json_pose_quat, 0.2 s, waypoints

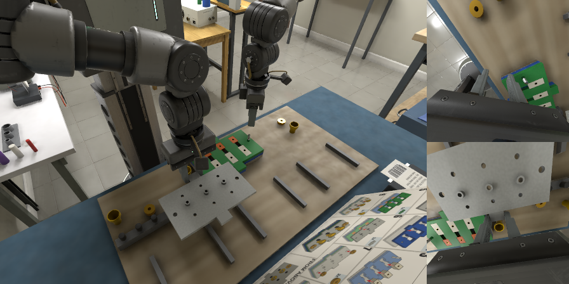R 508 -114 94, 0 0 -100, -15 -99 0, 29. L 459 171 82, 0 0 -100, 64 -77 0, 40. Camera 799 -312 554, -52 48 -71, 68 73 -1
{"right": {"position": [0.508, -0.114, 0.094], "rotation": [0.001, 0.997, -0.076, -0.002], "gripper": 0.029}, "left": {"position": [0.459, 0.171, 0.082], "rotation": [0.001, 0.940, 0.340, 0.002], "gripper": 0.040}}

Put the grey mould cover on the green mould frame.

{"right": {"position": [0.455, -0.024, 0.104], "rotation": [0.001, 0.998, -0.067, 0.000], "gripper": 0.000}, "left": {"position": [0.490, 0.269, 0.077], "rotation": [0.001, 0.787, 0.617, 0.000]}}
